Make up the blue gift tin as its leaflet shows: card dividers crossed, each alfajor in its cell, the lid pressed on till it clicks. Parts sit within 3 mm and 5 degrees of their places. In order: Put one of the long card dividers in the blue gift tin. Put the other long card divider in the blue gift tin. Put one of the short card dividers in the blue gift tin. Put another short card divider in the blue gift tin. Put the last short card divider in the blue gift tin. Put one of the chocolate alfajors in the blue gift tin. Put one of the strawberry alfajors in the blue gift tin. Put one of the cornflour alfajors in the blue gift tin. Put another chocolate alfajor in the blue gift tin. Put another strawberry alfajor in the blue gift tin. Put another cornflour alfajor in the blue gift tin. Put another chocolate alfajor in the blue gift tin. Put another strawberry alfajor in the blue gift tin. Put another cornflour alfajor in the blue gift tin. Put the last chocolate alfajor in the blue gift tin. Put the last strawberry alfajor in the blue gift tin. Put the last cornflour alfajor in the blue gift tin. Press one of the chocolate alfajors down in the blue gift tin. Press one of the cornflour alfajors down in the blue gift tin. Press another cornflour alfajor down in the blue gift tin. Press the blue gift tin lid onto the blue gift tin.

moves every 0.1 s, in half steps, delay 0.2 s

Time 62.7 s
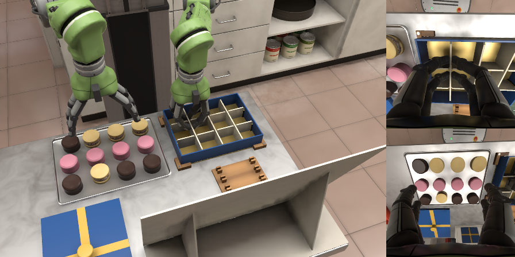C548 R453657401500600500595500531126t518426647i518574647m482574647r482426647e420621465 L503680421498600498595503531000t519507646i518492646m482493646r482508646e510632498

Lt500502499i500498499m500498499r500502499
Lt500509500i500492500m500492500r500508500
Lt500509500i500491500m500491500r500508500
Lt500506501i500493501m500493501
Lt500502500r500503500
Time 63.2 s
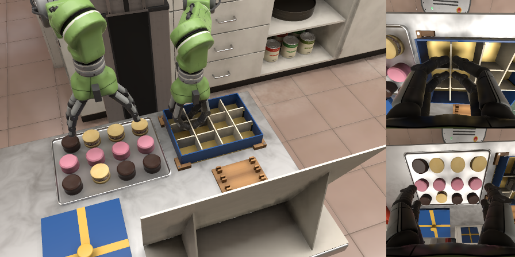C548 R453657401500600500595500531126t518426647i518574647m482574647r482426647e420621465 L503680421498600498595503531006t519511646i518489646m482490646r482511646e510632498

Lm500499500
hold
hold
R508504500t500502500i500498500m500498500r500502500 L500488502
R518508494t500508500i500492500m500492500r500508500 L500474502
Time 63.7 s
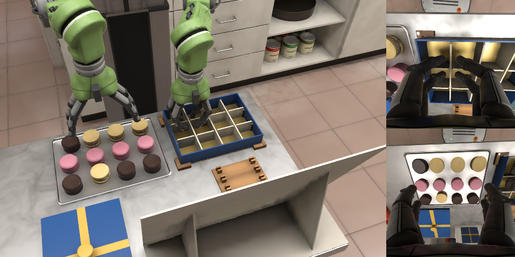C548 R453657401500600500595500531126t518426647i518574647m482574647r482426647e420621465 L503680421498600498595503531019t519517646i518483647m482483647r482517646e510632498

R531516488t500512500i500488500m500488500r500512500 L502462502500502500500
R545524483t500511500i500489500m500489500r500511500e509510486 L506456499500504500500e500486490
R556530477t500508500i500489500m500489500r500511500 L521456490500512500500
R565534475t500506500i500489500m500489500r500511500 L539458482500522498500
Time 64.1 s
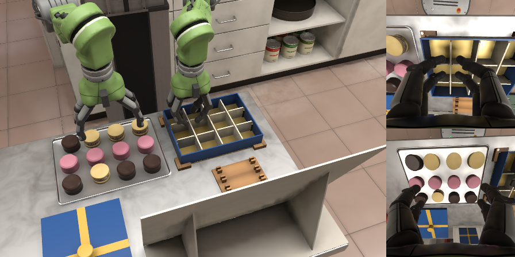C548 R458660399500600500595500531112t518436647i518564647m482564647r482436647e422623462 L503674422498600498595503530019t519517646i518483647m482483646r482517646e510629498

R569536474t500505500i500489500m500489500r500511500 L556462477502530498500
R565534473498498498500t500505500i500489500m500489500r500511500 L568466469502536498500t500503500i500497500m500497500r500503500
R552528478t500507500i500489500m500489500r500511500 L580474462500544498500t500509500i500492500m500491500r500509500
R538520486t500508500i500489500m500489500r500511500 L590478460498552498500t500514500i500486500m500486500r500514500e519482449
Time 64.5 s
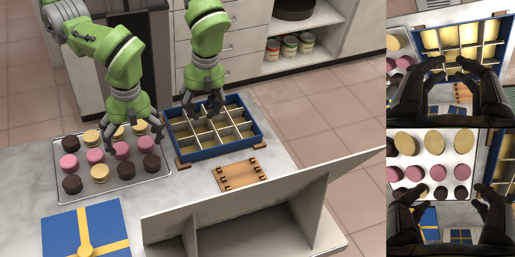C548 R472668393499600501595501532091t518444647i518551647m482551647r482449647e429625454 L513665417498600499599502512019t519517646i518483647m482483646r482517646e511626492

R524512493t500509500i500489500m500489500r500511500 L597478465499556496500t500517500i500483500m500483500r500517500e524476452
R515506497t500509500i500488500m500488500r500512500 L600478474499558496500t500518500i500481500m500481500r500518500e530480457
R506504501t500509500i500488500m500488500r500512500 L600480491499562496500t500518500i500481500m500481500r500519500e532488466
Rt500508500i500495500m500495500r500505500 L601480505498562498500t500518500i500481500m500481500r500519500e532490476
